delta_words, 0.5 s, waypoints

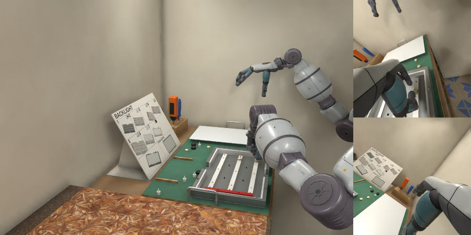R 380 324 1639, -37 93 9, -90 -38 20, 119, tips 21 -14 152, 30 130 154, 6 130 155. L 332 556 1285, 0 100 0, 8 0 -100, 8, tips 24 -38 133, 26 -78 135, 9 -54 90. Base. Camera 599, 0 28 96, 100 1 0

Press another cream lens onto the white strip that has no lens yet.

R right 0t500500500i500500500m500500500 L left 69 up 30 away 71 tipaway 0 close 1t500500500i500500500m500500503 B500500500
